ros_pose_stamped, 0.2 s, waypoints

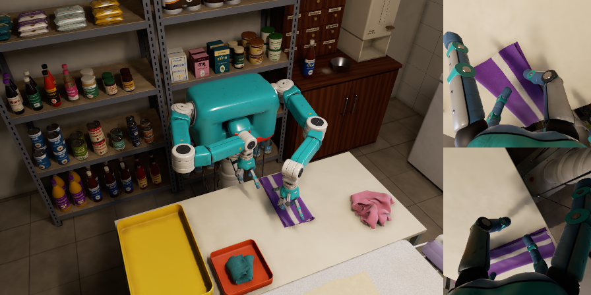R 328 -63 95, 0 0 -100, -20 98 0, 33, tips 0 -23 123, 96 0 108, 0 23 123, -96 0 109. L 550 35 83, 1 0 -100, 18 -98 0, 33, tips 0 23 124, 94 0 110, 0 -23 123, -96 0 108. Base. Camera 1437 -592 1307, -72 27 -64, 37 93 -2
right_pose: {position: {x: 0.3278, y: -0.0633, z: 0.0947}, orientation: {x: 0.099, y: -0.995, z: 0.001, w: 0.002}}
right_gripper: {position: 0.0332}
right_thumb: {thumb_x: 0.0000, thumb_y: -0.0232, thumb_z: 0.1230}
right_index: {index_x: 0.0960, index_y: 0.0000, index_z: 0.1084}
right_middle: {middle_x: 0.0000, middle_y: 0.0234, middle_z: 0.1228}
right_ring: {ring_x: -0.0957, ring_y: 0.0000, ring_z: 0.1086}
left_pose: {position: {x: 0.5502, y: 0.0352, z: 0.0828}, orientation: {x: 0.996, y: 0.090, z: 0.002, w: 0.001}}
left_gripper: {position: 0.0329}
left_thumb: {thumb_x: 0.0000, thumb_y: 0.0231, thumb_z: 0.1235}
left_index: {index_x: 0.0945, index_y: 0.0000, index_z: 0.1101}
left_middle: {middle_x: 0.0000, middle_y: -0.0232, middle_z: 0.1229}
left_ring: {ring_x: -0.0962, ring_y: 0.0000, ring_z: 0.1082}
base: {forward: 0.0000, left: 0.0000, turn_left: 0.000}

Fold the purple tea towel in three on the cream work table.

right_pose: {position: {x: 0.3262, y: -0.0444, z: 0.0933}, orientation: {x: 0.173, y: -0.985, z: 0.001, w: 0.003}}
right_gripper: {position: 0.0336}
right_thumb: {thumb_x: 0.0000, thumb_y: -0.0235, thumb_z: 0.1230}
right_index: {index_x: 0.0958, index_y: 0.0000, index_z: 0.1084}
right_middle: {middle_x: 0.0000, middle_y: 0.0240, middle_z: 0.1228}
right_ring: {ring_x: -0.0952, ring_y: 0.0000, ring_z: 0.1089}
left_pose: {position: {x: 0.5517, y: 0.0423, z: 0.0817}, orientation: {x: 0.987, y: 0.159, z: 0.002, w: 0.001}}
left_gripper: {position: 0.0335}
left_thumb: {thumb_x: 0.0000, thumb_y: 0.0234, thumb_z: 0.1235}
left_index: {index_x: 0.0966, index_y: 0.0000, index_z: 0.1086}
left_middle: {middle_x: 0.0000, middle_y: -0.0240, middle_z: 0.1233}
left_ring: {ring_x: -0.0957, ring_y: 0.0000, ring_z: 0.1089}
base: {forward: -0.0001, left: 0.0000, turn_left: 0.000}
